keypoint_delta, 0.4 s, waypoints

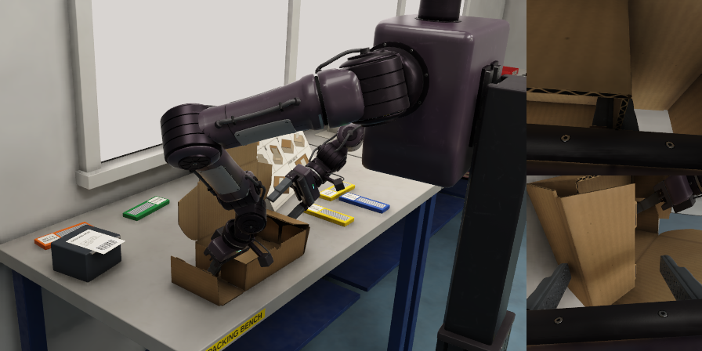R 70 636 1414, -66 54 -52, -34 -83 -44, 102. L -86 718 1235, -40 86 31, -62 0 -78, 2. Base. Camera 737, 2 36 93, 100 -4 0

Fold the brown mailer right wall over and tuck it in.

R499502500486468483512529516 L503509497500498505494498498 B500500500
